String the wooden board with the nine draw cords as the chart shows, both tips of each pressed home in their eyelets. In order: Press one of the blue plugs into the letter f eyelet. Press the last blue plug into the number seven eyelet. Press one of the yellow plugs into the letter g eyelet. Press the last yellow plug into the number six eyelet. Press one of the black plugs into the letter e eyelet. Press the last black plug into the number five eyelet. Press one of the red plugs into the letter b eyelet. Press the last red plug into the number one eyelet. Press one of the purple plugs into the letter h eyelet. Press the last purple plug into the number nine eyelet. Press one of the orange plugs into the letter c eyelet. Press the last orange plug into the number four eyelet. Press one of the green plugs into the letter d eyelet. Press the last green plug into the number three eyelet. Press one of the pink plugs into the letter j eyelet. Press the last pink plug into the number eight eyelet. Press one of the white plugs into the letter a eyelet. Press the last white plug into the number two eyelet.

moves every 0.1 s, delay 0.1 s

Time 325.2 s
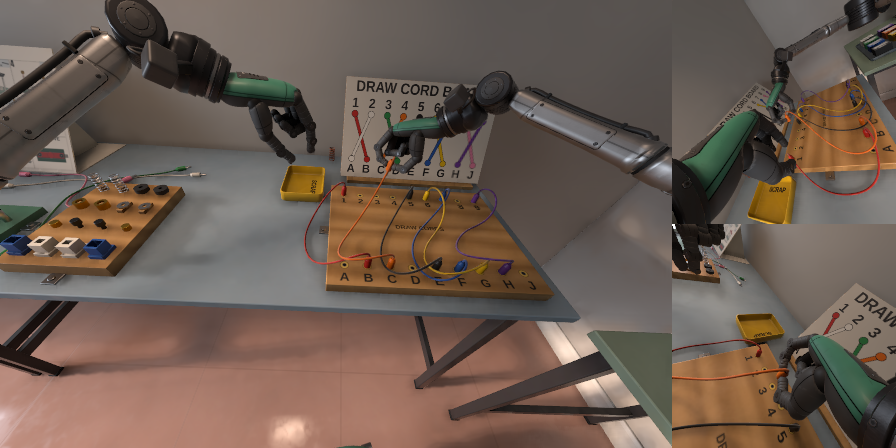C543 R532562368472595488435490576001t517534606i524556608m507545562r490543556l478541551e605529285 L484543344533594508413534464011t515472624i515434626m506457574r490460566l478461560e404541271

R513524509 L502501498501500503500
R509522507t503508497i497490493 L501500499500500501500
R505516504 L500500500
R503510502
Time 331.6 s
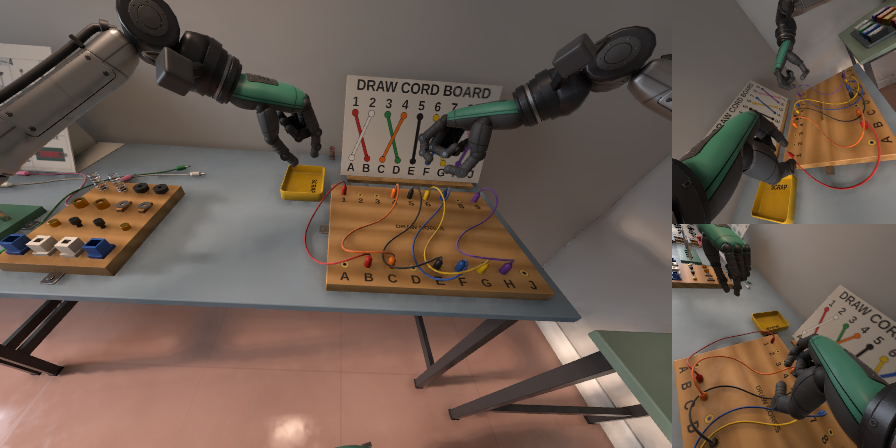C543 R545547343471595487438492578013t517527607i517567608m506544574r490540566l478539559e619528264 L486544343528596510411530466011t515472624i515434626m506457574r490460566l478461560e405539272

B513514478
B521523463
B526530454
B529532449
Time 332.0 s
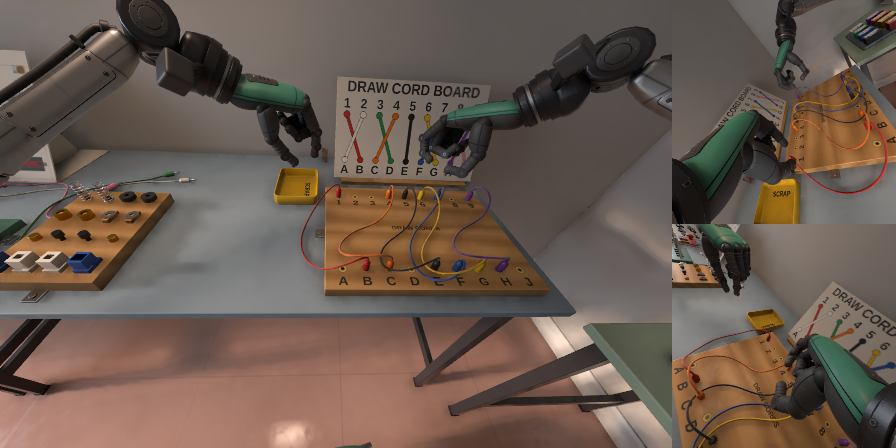C543 R545547343471595487438492578013t517527607i517567608m506544574r490540566l478539559e618528265 L486544344528596511411530466011t515472624i515434626m506457574r490460566l478461560e404540272

B529531450
B525527457
B518520468
B509511483
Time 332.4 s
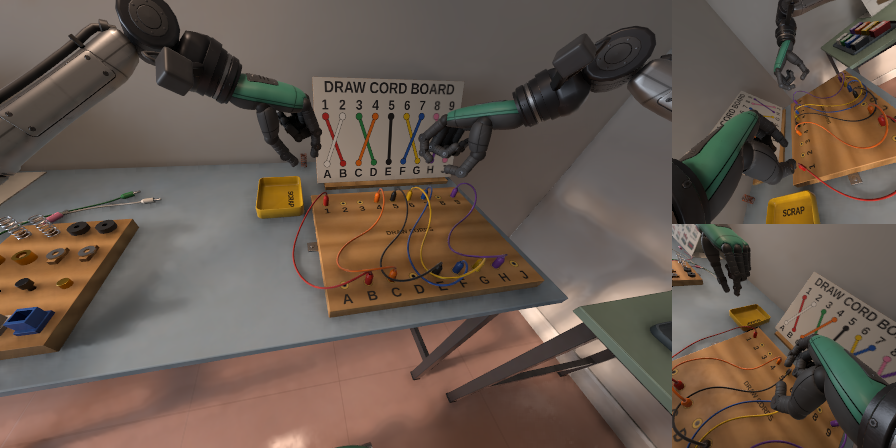C543 R545547343471595487438492578013t517527607i517567608m506544574r490540566l478539559e620528264 L486544343528595510411530466011t515472624i515434626m506457574r490460566l478461560e405539271

hold
hold
hold
hold
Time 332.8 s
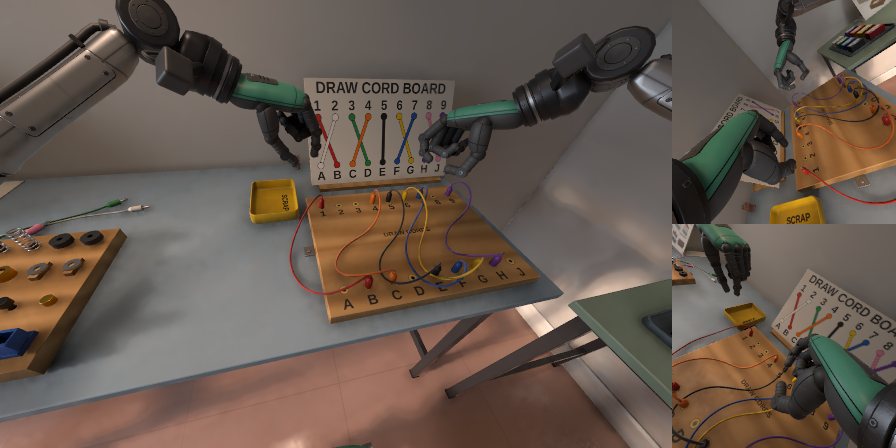C543 R545547343471595487438492578013t517527607i517567608m506544574r490540566l478539559e619528265 L486544343528596511411530466011t515472624i515434626m506457574r490460566l478461560e404540272

hold
hold
hold
hold
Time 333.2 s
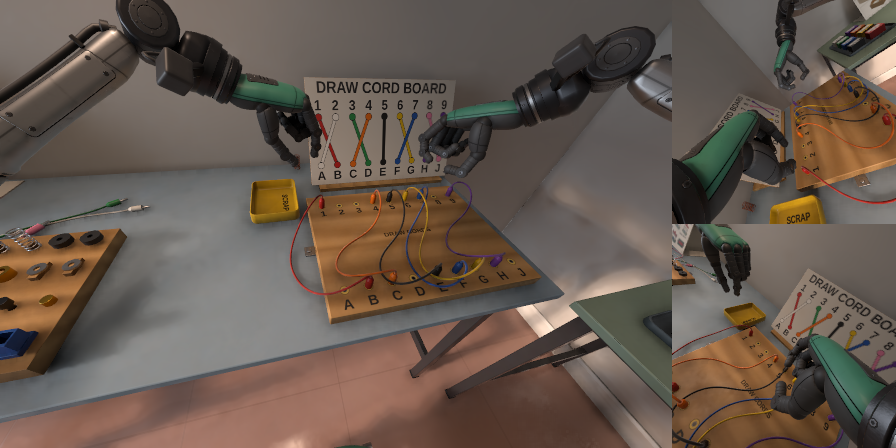C543 R545547343471595487438492578013t517527607i517567608m506544574r490540566l478539559e619528264 L486544343528595510411530466011t515472624i515434626m506457574r490460566l478461560e405539272

hold
L493500501499497501500
L485501501498492501500
L473502502497486502500
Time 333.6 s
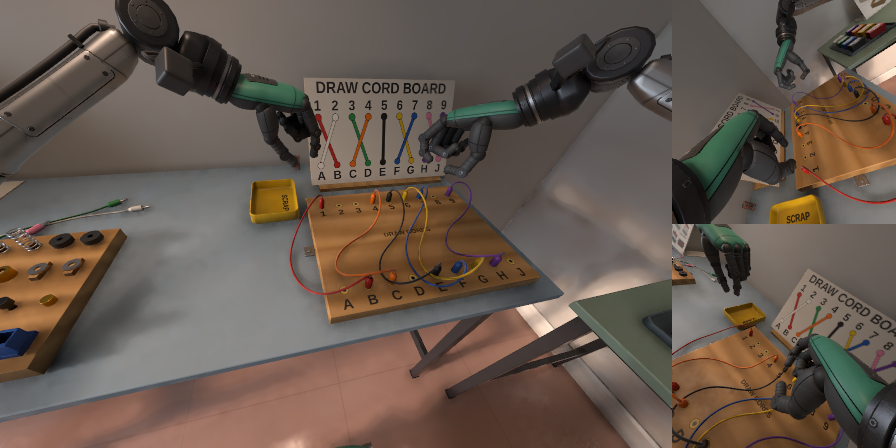C543 R545547343471595487438492578013t517527607i517567608m506544574r490540566l478539559e619528264 L484544344527596510411529464011t515472624i515434626m506457574r490460566l478461560e404539271

L463503503496481504500
L455504505495478505500
L450505505494475505500
L448505506494474505500e480489481
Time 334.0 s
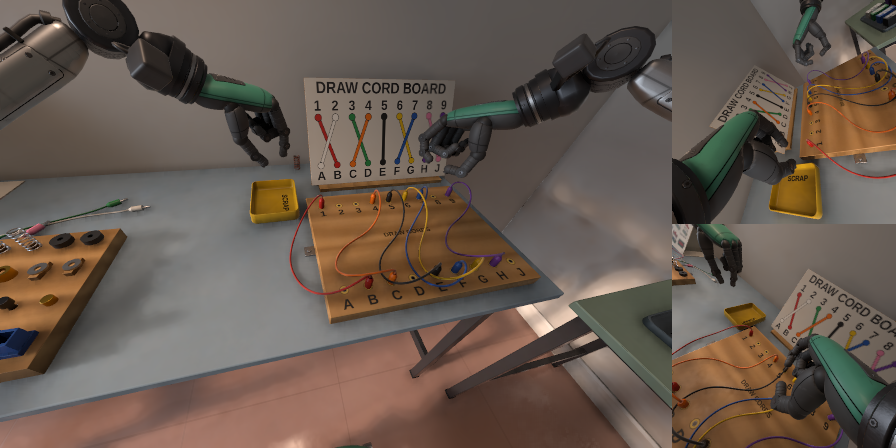C543 R545547343471595487438492578013t517527607i517567608m506544574r490540566l478539559e619528265 L469546345519598511423522441011t515472624i515434626m506457574r490460566l478461560e396538265

L449505506494474505500e483488483
L449504506494474505500
L448505506493474505500
L448505506494474505500
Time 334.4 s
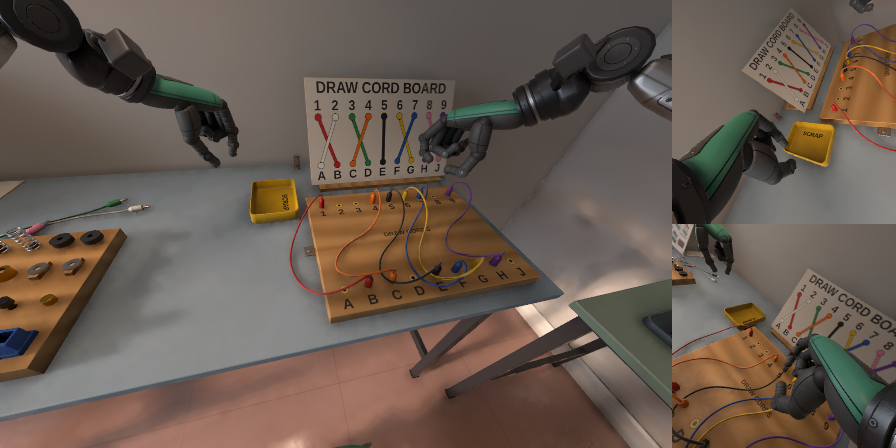C543 R545547343471595487438492578013t517527607i517567608m506544574r490540566l478539559e619528265 L446548348509599507451510414011t515472624i515434626m506457574r490460566l478461560e388534257

L449507506495474505500
L450509506496475503500
L449511506498475502500e493497490
L450513505499475501500e493498490
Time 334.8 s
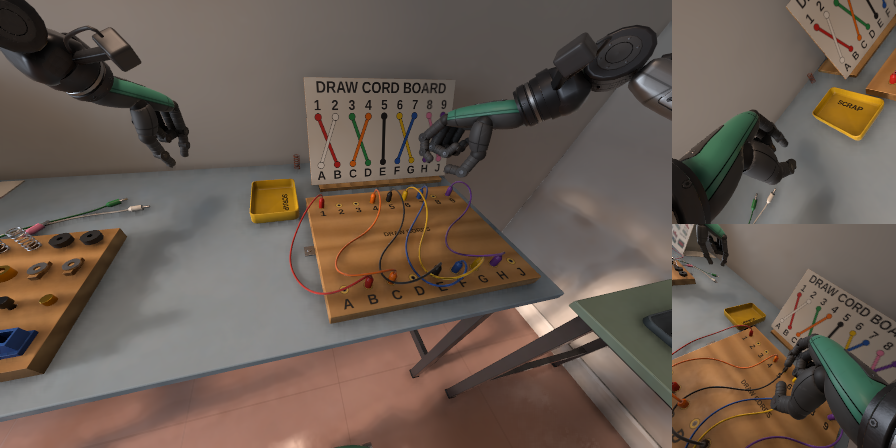C543 R545547343471595487438492578013t517527607i517567608m506544574r490540566l478539559e619528264 L423552350502600501487501401011t515472624i515434626m506457574r490460566l478461560e385532253

L450512505500475501500e495500492
L450513505500475501500e497502495
L450514505500475500500e499503499
L450515505500475500500e500502501
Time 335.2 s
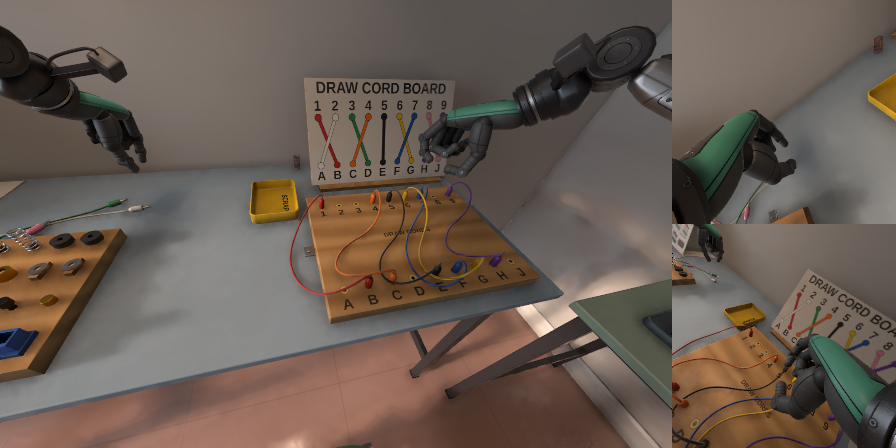C543 R545547343471595487438492578013t517527607i517567608m506544574r490540566l478539559e619528264 L401557352500600500525500403011t515472624i515434626m506457574r490460566l478461560e383532250

L451514506500475500500e502500504
L453514506500476501500
L457515505500478501500
L466516503500483500500
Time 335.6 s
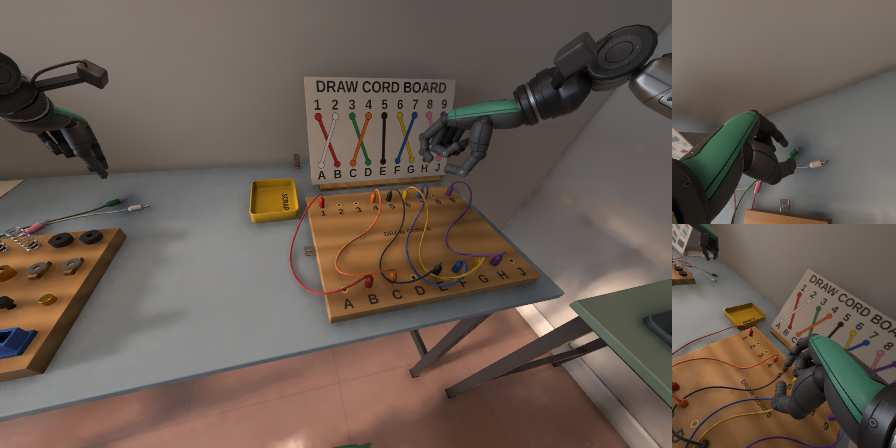C543 R545547343471595487438492578013t517527607i517567608m506544574r490540566l478539559e619528264 L379563354501600500559500419011t515472624i515434626m506457574r490460566l478461560e384532251

L476516503500488500500
L487514502500494501500
L496510501500498501500
hold
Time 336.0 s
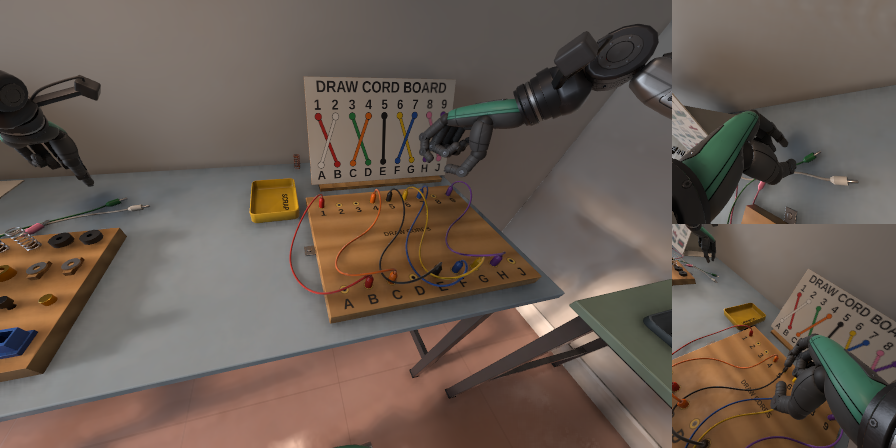C543 R545547343471595487438492578013t517527607i517567608m506544574r490540566l478539559e619528264 L368570355500600500573500432011t515472624i515434626m506457574r490460566l478461560e385534254

L501501500
hold
hold
L503506502
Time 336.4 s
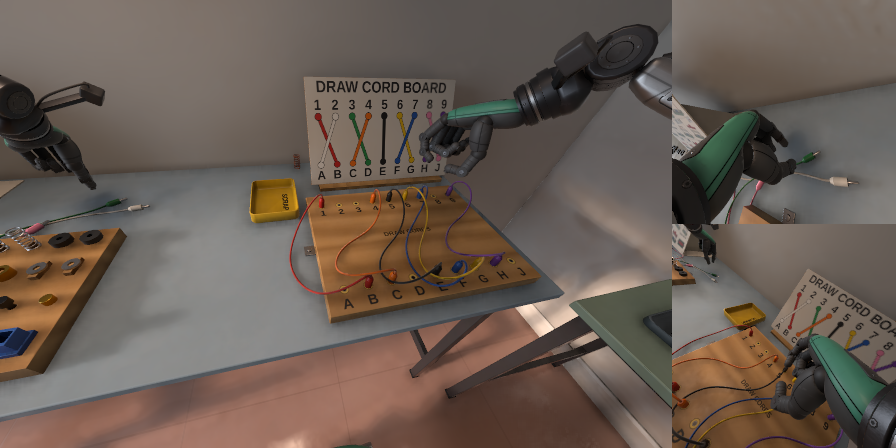C543 R545547343471595487438492578013t517527607i517567608m506544574r490540566l478539559e619528264 L368572355500600500574500432011t515472624i515434626m506457574r490460566l478461560e385535254

L505514504500499500500
L507523505
L508527506500499500500
L506524505
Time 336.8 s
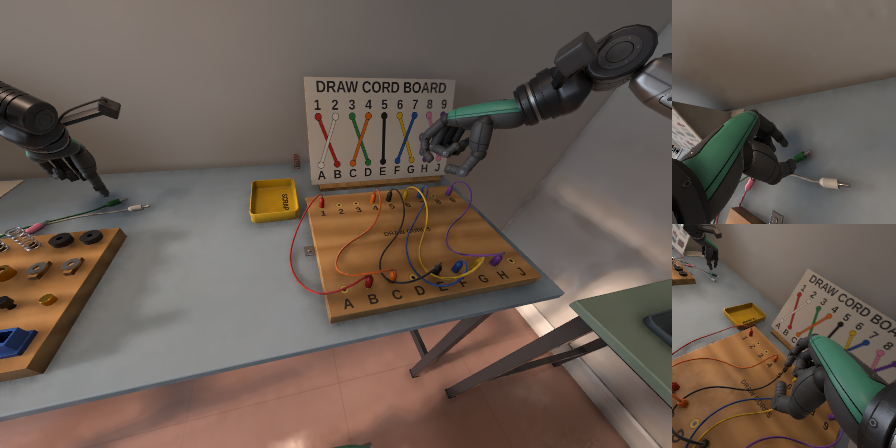C543 R545547343471595487438492578013t517527607i517567608m506544574r490540566l478539559e619528264 L370579357500600500574500433011t515472624i515434626m506457574r490460566l478461560e386537255

L503518503
L501512500
L501508499
hold
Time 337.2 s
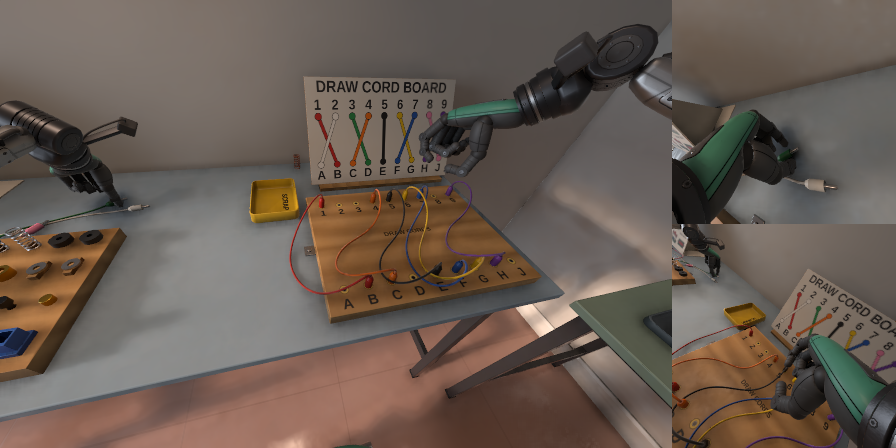C543 R545547343471595487438492578013t517527607i517567608m506544574r490540566l478539559e619528264 L372586358500600500575500433011t515472624i515434626m506457574r490460566l478461560e388540256

Le500497500
Lt500497500i501504500
Lt500495500i501506500
L500502500i501507500
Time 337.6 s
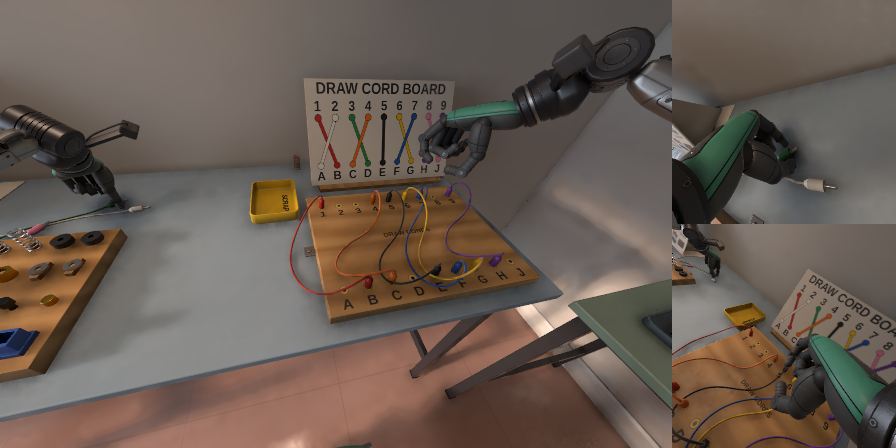C543 R545547343471595487438492578013t517527607i517567608m506544574r490540566l478539559e619528265 L371587359500600500575500434009t515470624i515435626m506457574r490460566l478461560e388540256

Lt500496500i501508499
Lt500496500i501508499
Lt500496500i501507499
Lt500497499i500504499
